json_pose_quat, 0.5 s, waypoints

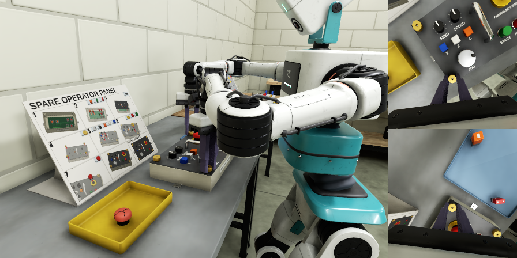R 468 -196 74, 0 0 -100, -99 -15 0, 24. L 372 125 73, 0 0 -100, -63 -78 0, 24. Base. Camera 336 829 407, 11 -95 -30, -99 -13 3
{"right": {"position": [0.468, -0.196, 0.074], "rotation": [0.000, 0.760, -0.650, -0.002], "gripper": 0.024}, "left": {"position": [0.372, 0.125, 0.073], "rotation": [0.000, 0.943, -0.332, 0.002], "gripper": 0.024}, "base": [0.000, 0.000, 0.000]}

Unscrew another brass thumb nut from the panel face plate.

{"right": {"position": [0.469, -0.196, 0.073], "rotation": [0.000, 0.988, -0.153, -0.002], "gripper": 0.000}, "left": {"position": [0.372, 0.126, 0.072], "rotation": [0.000, 0.977, 0.215, -0.002], "gripper": 0.000}}
